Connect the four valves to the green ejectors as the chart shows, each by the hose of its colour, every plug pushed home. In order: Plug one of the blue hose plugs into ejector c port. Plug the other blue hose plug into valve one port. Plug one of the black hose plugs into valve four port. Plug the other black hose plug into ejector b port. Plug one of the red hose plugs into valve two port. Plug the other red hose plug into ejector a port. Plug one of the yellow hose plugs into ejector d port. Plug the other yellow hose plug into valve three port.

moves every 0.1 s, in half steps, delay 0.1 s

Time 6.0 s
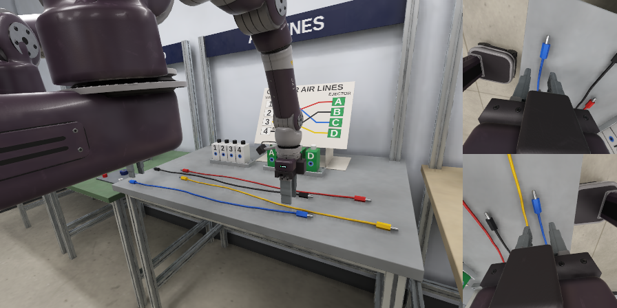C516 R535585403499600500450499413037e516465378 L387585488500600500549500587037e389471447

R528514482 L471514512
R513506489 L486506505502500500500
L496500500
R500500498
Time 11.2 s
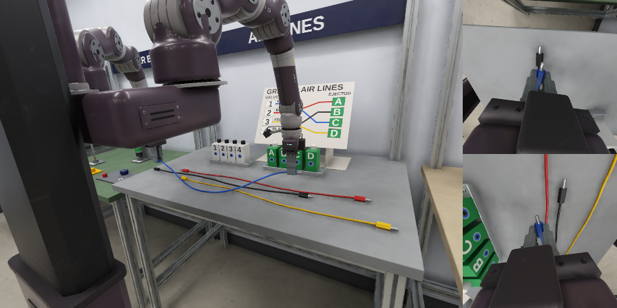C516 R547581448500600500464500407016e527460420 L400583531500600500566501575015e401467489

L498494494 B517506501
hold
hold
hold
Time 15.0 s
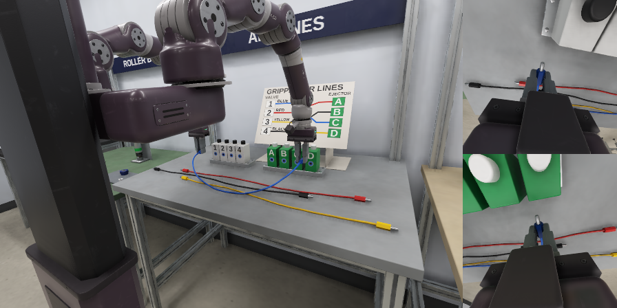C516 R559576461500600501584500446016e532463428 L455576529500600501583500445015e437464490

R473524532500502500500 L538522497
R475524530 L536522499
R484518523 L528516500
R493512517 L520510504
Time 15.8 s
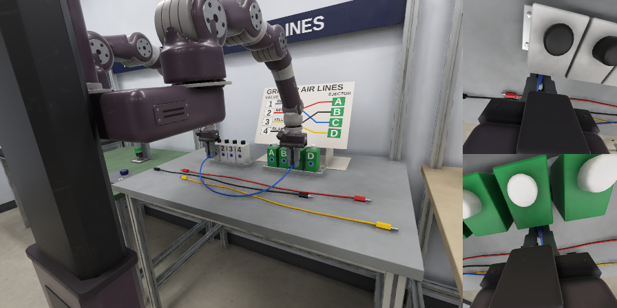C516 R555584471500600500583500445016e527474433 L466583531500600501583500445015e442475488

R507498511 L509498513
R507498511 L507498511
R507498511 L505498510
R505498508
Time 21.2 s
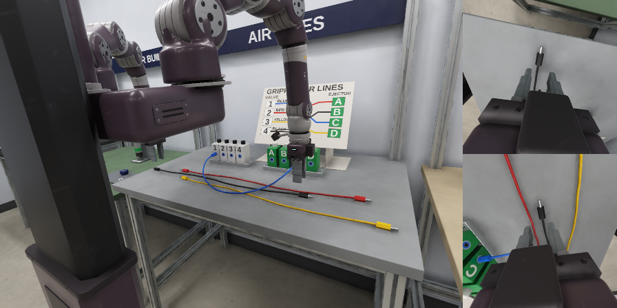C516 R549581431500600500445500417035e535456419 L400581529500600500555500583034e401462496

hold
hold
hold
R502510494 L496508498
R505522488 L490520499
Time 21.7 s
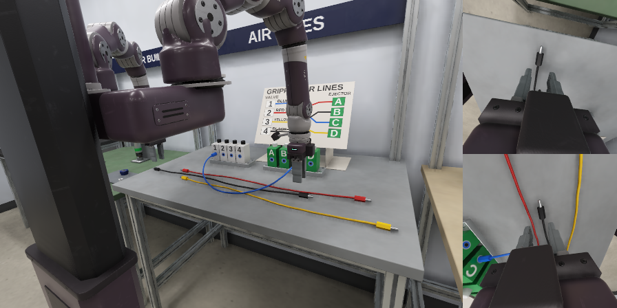C516 R549581431500600500445500416035e535456419 L400581529500600500555500583034e401463496

R507536485 L486532503502500500500
R511544485500500500500 L484540505
R507544487 L488540501
R503536492500500500500 L494534500
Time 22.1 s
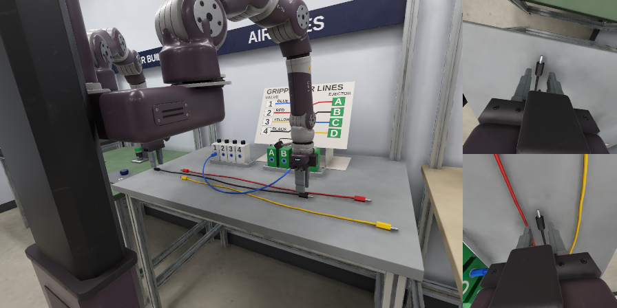C516 R551590428500600500445499417035e538464418 L397589530500600500555500583034e399470497

R500524496 L498524498
R500514498 L498516498
R500506498
hold
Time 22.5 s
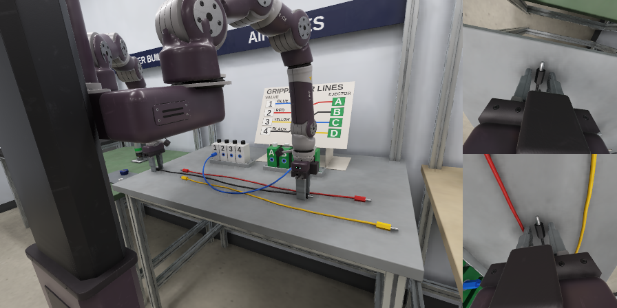C516 R551595428500600499445499417035e539470418 L396595530500600500555500583034e399476497

R500500498500500500466 L500498498500498500465
hold
hold
hold
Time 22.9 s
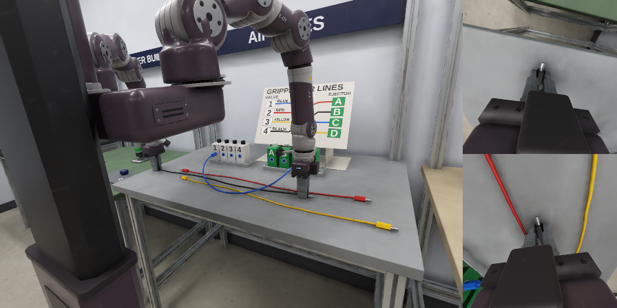C516 R551595428500600499445499416016e539470418 L396595530500600500555500584015e399476497

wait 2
R498492498 L500490498
R498482500 L504480496502502500500
R496468506500496500500 L513468493500506500500
R493456509500488500500 L523460488500510500500
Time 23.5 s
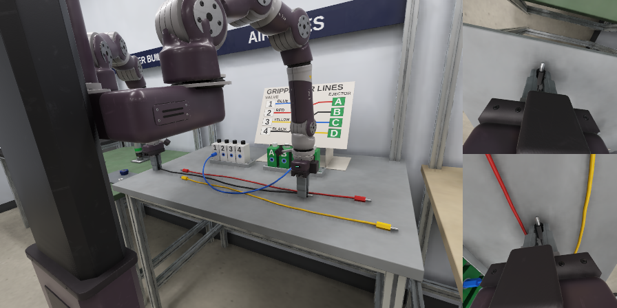C516 R551594428500600500445499416016e538468418 L397593530500600501555499583015e399474497

R494446522500476500500 L546456482500524500500
R495444532500464500500 L570458474498538500500
R495448540500452500500 L593464467498548500500
R495458542500444502500 L607468465498556500500
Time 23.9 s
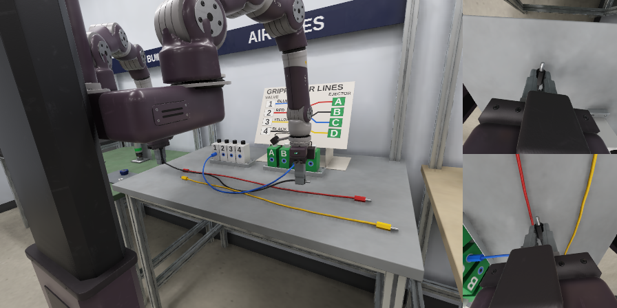C516 R549583433501600500461500408016e535458420 L406584527500600501569499572015e406464496

R495470536500444502500 L611472463498558500500
R498478528502444500500 L613474463498556498500
R498486522502444500500 L613478463498556498500
R498490522500444500500 L613482463498558498500
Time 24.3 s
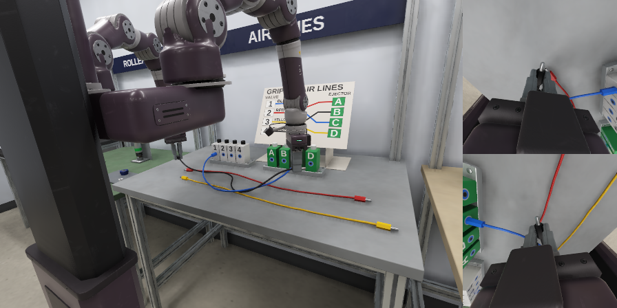C516 R549576441500600500503500400016e531453423 L431578519499600501593500537015e424457491

R498492524500442500500 L613486465498558498500
R498492528500442500500 L615488469498558498500
R498496544500442500500 L616494475500560498500
R499500562502440500500 L616498483500560498500
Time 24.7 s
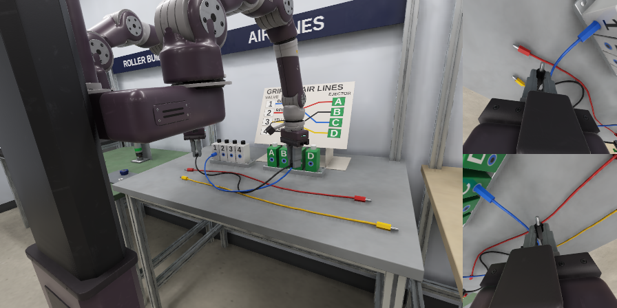C516 R549574447500600500546500411016e529453425 L456575512499600500600501494015e441456484

R500502576502444498500 L607502495500556498500
R500504578502452498500 L594504502500548496500
R499504562502466498500 L568504504500536496500
R499500538502480498500 L540502503500522498500
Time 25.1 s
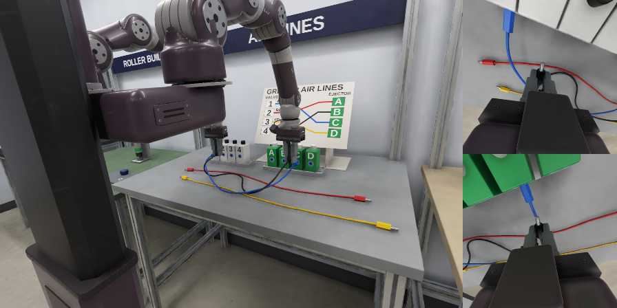C516 R550575463500600500578500438016e526460431 L479575510500600501589501454015e453462478

R499498518502490500500 L518500501500510498500
L504498498
hold
hold
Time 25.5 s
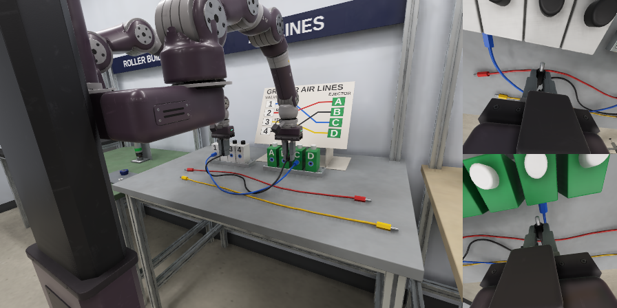C516 R550576468500600501584500446016e525463433 L485576511501600501583500445015e455465477

hold
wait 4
R496498498
hold
hold
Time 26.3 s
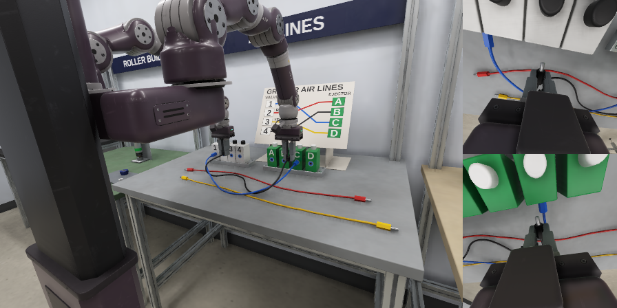C516 R550576468500600501584500446016e525463433 L485576511501600501584500445015e455465477

hold
R492504505 L508504497
R483512515 L521510494
R474520522 L531518492
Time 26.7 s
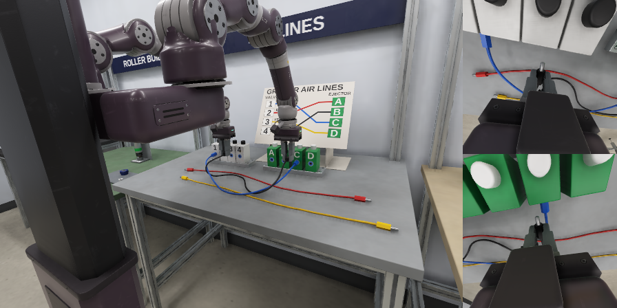C516 R548577469500600501584500446016e525463433 L486576511500600501584500445015e455466477

R470524528498500498500 L537522493
R474522528 L535522495
R482518523 L528518496502498498500
R491512517 L520512504
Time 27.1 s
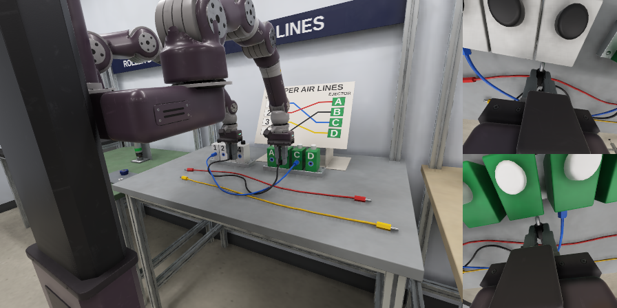C516 R543582475501600499584499446016e520470437 L494581510500600501584500445015e459474474

R499506514 L511506507
R505502512 L509500509
R507500513 L507498511
R507496513 L507498513
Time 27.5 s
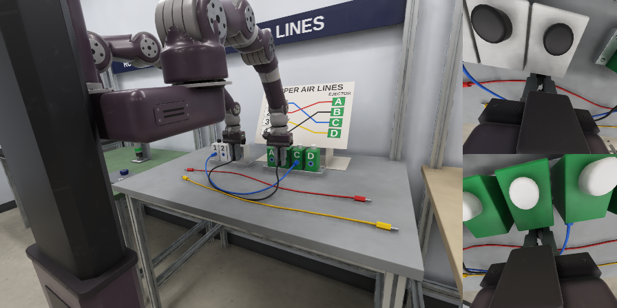C516 R544584479501600500584499446016e519475438 L497583512501600501584500446015e460479474

R507498511 L507498513
R507496511502500500500 L505498510
R505496510 L505498510
L505498508
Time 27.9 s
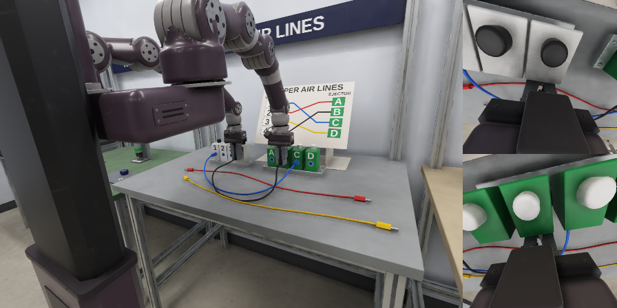C516 R545584481500600499584499446016e520478438 L498583513500600501584500446015e459483474

R503496508
hold
hold
R503496508 L503498508
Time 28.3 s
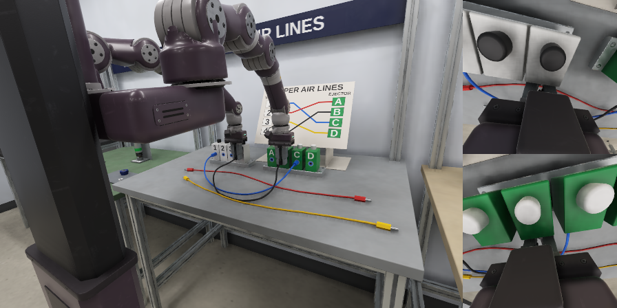C516 R546584481501600500584499445016e520479438 L499583514500600501584500446015e459484474

R507496515 L507498515
R508496519 L510498519
R512496523 L514498523
R512498523 L514498523
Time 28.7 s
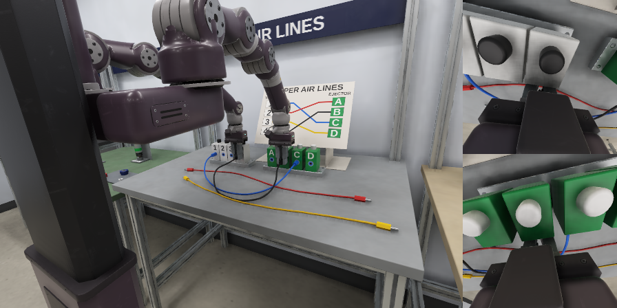C516 R546584482500600498584499445016e520482438 L499583515499600500584500446015e459488474

R514498523 L512498521
hold
L511498517
R505496512 L509498513
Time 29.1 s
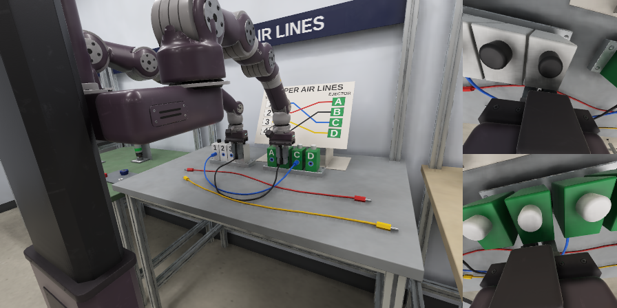C516 R547584483500600499584499445016e520484437 L500583516500600500584500446015e458492474

R502496506 L505498508
R498496502 L502498502
R494496496 L498498498
R494496496 L496498496
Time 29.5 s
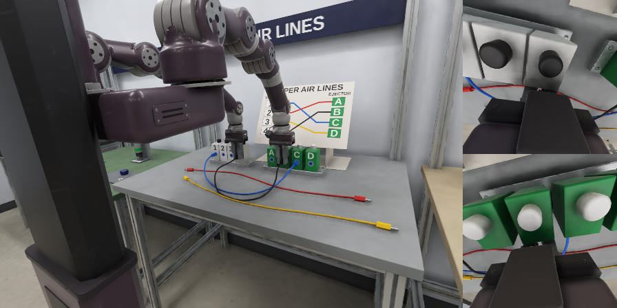C516 R547584483501600500584499445016e520482438 L500583516500600501584500446015e459488474

hold
hold
R496496498 L498498498
R498496500500500500519 L500498500500500500519
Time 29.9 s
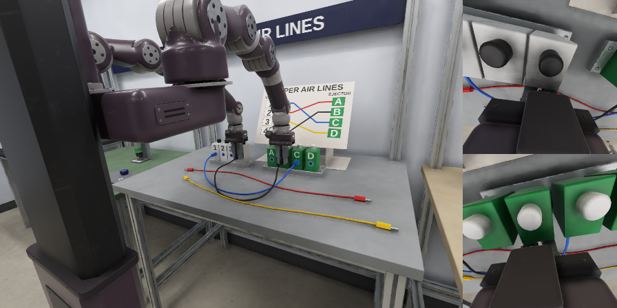C516 R547584483501600500584499445016e520479438 L500583516501600501584500446015e459485474

hold
hold
hold
hold
hold
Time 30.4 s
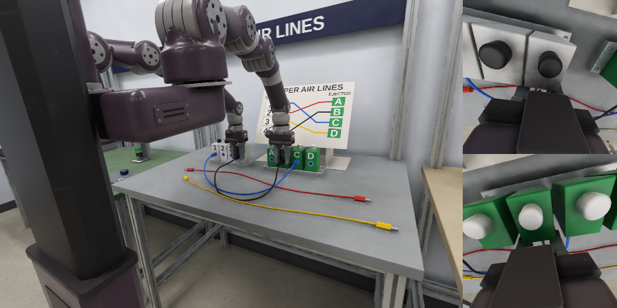C516 R546584483501600500584499445035e520480438 L500583516501600501584500446034e459486474

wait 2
L496498498
hold
L496496498
L496496498
hold
R498496498
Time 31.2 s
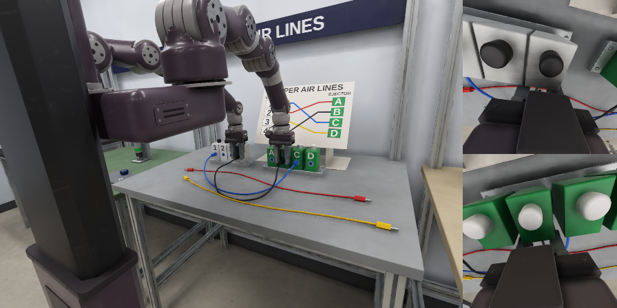C516 R546584483501600500584499445035e520480438 L500583516501600501584500446034e459486474

R498490498 L498490498
R496480496 L496478496
R495464488500502500500 L489462489500498500500
R496454476500506500500 L477450482500494500500
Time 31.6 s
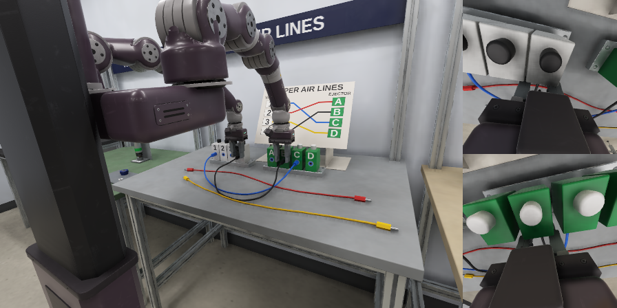C516 R546581483501600500584499445035e520477438 L499580515501600501584500446034e459483474

R502454452500514500500 L458444474500482502500
R508462430500524500500 L436444469498470502500
R517476409500534502500 L415448465498456500500
R527490394498544502500 L401456464498444502500
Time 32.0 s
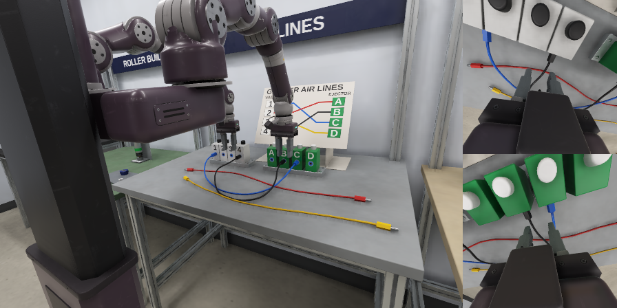C516 R547572471501600501575500434035e522462435 L489569510501600502592500461034e457462475

R535500392498550502500 L402466468498440502500
R542504399500552502500 L412474475498438502500
R552508410498554500500 L431482486498436502500
R561512423498558500500 L452490496498438502500
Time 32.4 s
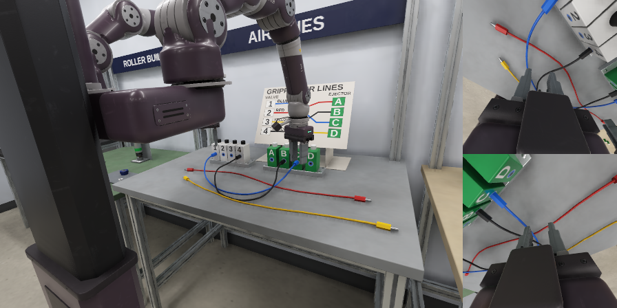C516 R555573448500600501545501411035e531454425 L469562504501600501600499506034e448446475

R568514431498560500500 L466496503498438502500
R571516438498562500500 L475500510498438502500
R573516440500560500500 L475510514500438502500
R569516443500558498500 L469520515500438502500
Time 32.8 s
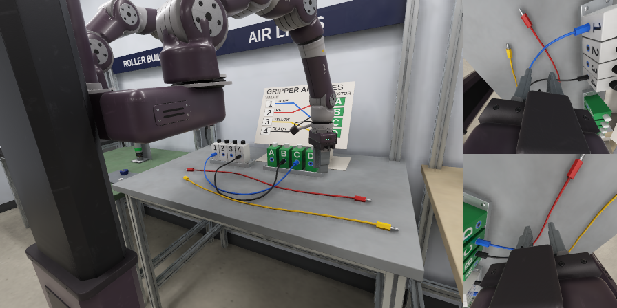C516 R570576434499600500501500400035e541457415 L462562506500600500586500551034e443443477

R565514447500556498500 L458536523500438500500
R560512451498552498500 L449554530502440500500
R550510458498544500500 L445564532502444500500
R541508465500536498500 L449562532502452500500e473558538
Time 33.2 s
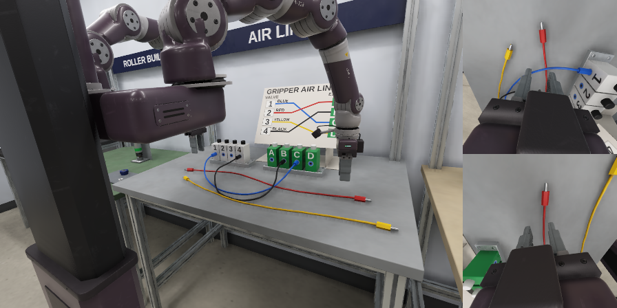C516 R584580422499600500461500408035e549463406 L453571511500600500553500585034e439451482

R530506474500526498500 L460548523502466500500e482544529
R517504483500516498500 L475530514502480500500
R507500491 L487512507
R500498498500502500500 L494502502502498500500
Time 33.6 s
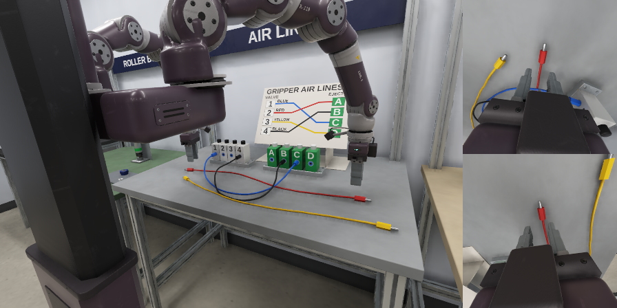C516 R589581418500600500446500416035e552467401 L446581516500600500533500595034e434460489

R498498500
hold
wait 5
L500498500
hold
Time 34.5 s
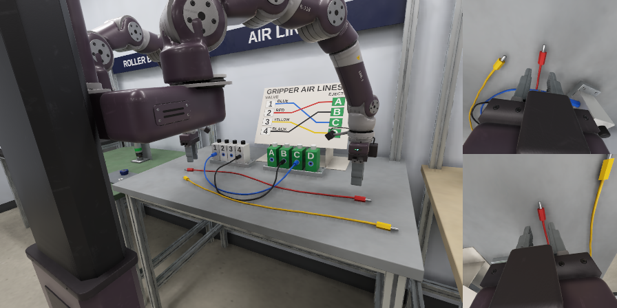C516 R590581418500600500446500416035e552467401 L446581516500600501532500595034e434461489

hold
hold
R500508496 L492510501
R501520492 L486522505500498498500
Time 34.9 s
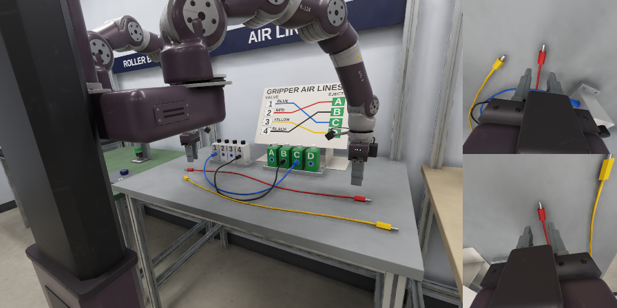C516 R590581418500600500446500416035e552467401 L446581516500600501532499595034e434461489

R503534488498500500500 L479534506500496498500
R503544486 L477540508500496500500
R503544488 L483540507
R501536492 L492536503
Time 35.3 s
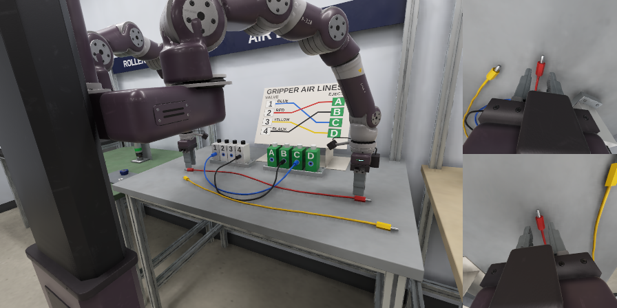C516 R591590415499600499446499416035e553475400 L442589518500600500530500595034e432468491

R498524496 L496526500
R498514500 L498514500
R498506500 L498506500
hold
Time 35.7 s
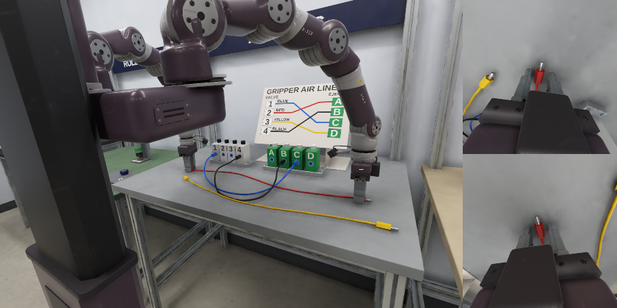C516 R591596415499600499446499416035e553481399 L441595519500600500530500595034e431474491

hold
R498498500500500500465 L498498498500500500465
hold
hold
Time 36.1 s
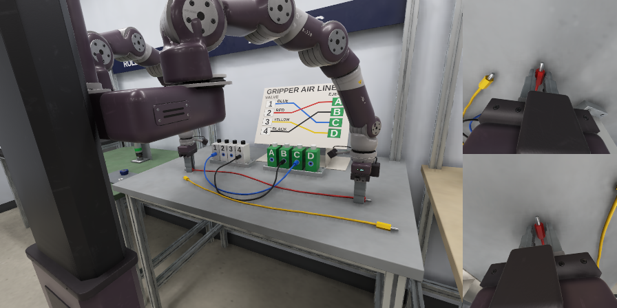C516 R591596415499600499446499416016e553482399 L441595518500600500530500595016e431474491

hold
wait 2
R496490498 L500490500
R494480500 L500482498
R490468505500496500500 L502468498500504498500
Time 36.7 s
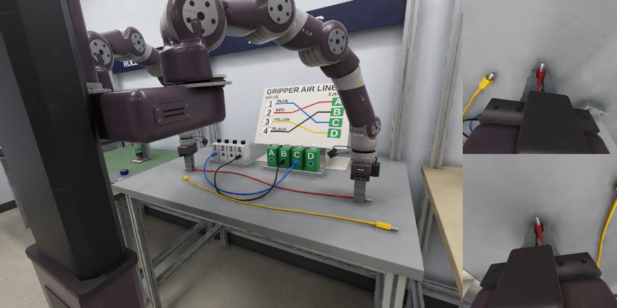C516 R591595415499600499446499416016e553481399 L441594518500600500530500595015e431474491

R481458512500490500500 L504456500500510498500
R464450527500478500500 L502444506500522500500
R446448542500466500500 L501438508498534500500
R433450553500454500500 L501440510498546500500
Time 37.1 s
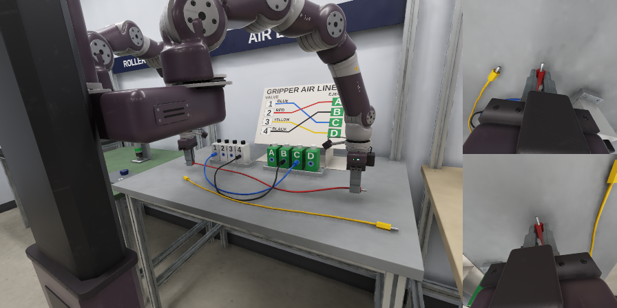C516 R587587418500600500453500412016e551471402 L442585519501600501539499592015e431465490

R427456560500448502500 L503446512500556500500
R427468558500450502500 L507460507500560500500
R431478555502456502500 L512474499498560500500
R438486549502460502500 L517486493498560500500
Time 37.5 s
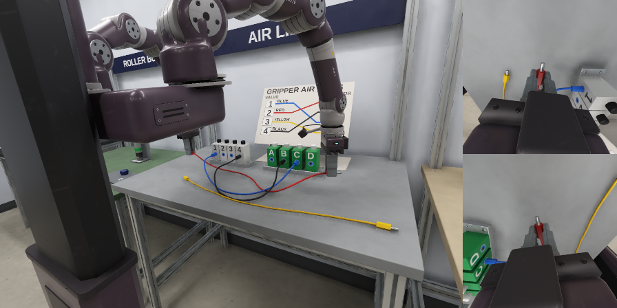C516 R572578431501600500488500401016e543459412 L444574521501600501572499569015e431456489

R440490549500460502500 L521494490500562500500
R433492555500456502500 L523498488500562500500
R425494560500452502500 L523500488500562500500
R416492565500448500500 L523500488500562498500
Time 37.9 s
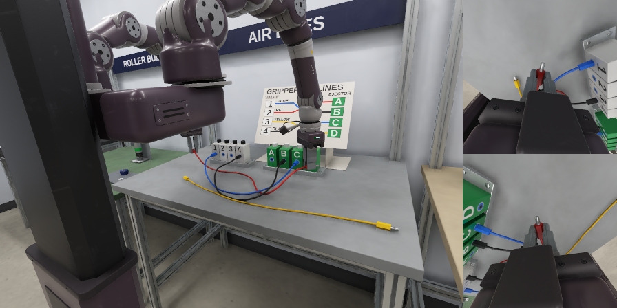C516 R559575443500600500520500402016e535456421 L448572519500600500596500529015e434455488

R414492571502444500500 L523502488500562498500
R424494576502442500500 L529504494500562500500
R439496579502444502500e456514547 L536506505500560500500e512512495
R462502577502448502500 L543508518500554498500e522528502
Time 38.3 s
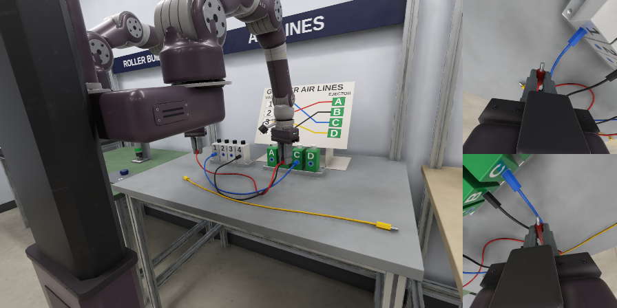C516 R542574459501600500558499419016e522456431 L454573518500600500598500481015e438456486

R484506571502456500500 L548510524502546498500
R500506554502468498500 L538510523502532498500
R505502535504480498500 L527504518502520498500
R503500514 L511500507
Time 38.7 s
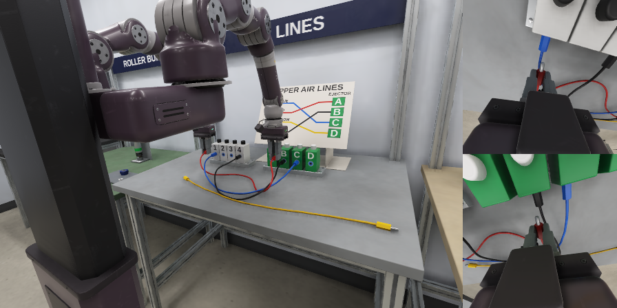C516 R537575474501600500582499442016e517462437 L463576523501600501586500449015e442462486

R502498502502498500500 L502498498500502500500
R500498498
hold
hold
